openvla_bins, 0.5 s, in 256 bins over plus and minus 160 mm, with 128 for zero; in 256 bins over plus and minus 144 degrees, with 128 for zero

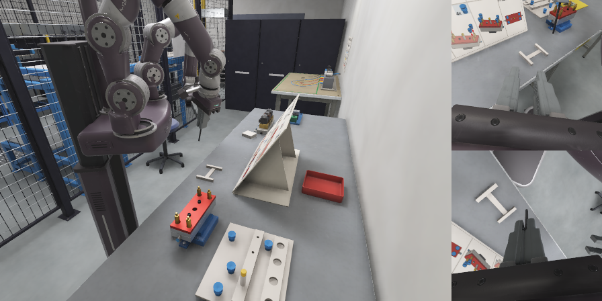R -85 -95 815, -22 72 66, -66 -61 45, 4. L -110 -163 1022, 32 78 -53, -93 16 -32, 24. Base. Camera 1353, 0 -89 -47

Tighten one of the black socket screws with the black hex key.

124 174 23 124 112 112 0 128 128 128 128 128 128 64 128 128 128
